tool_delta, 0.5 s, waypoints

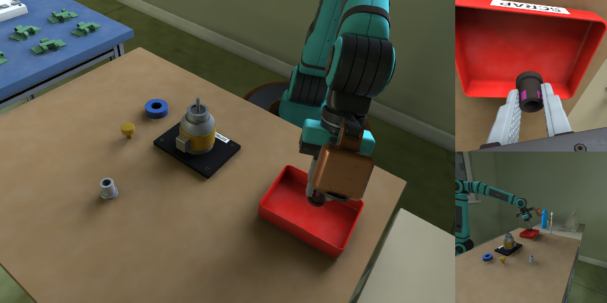R 201 479 378, -8 94 -34, 97 0 -22, 24. Camera 563, 5 72 69, 100 -7 0

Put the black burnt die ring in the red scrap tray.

R518500540500500500476
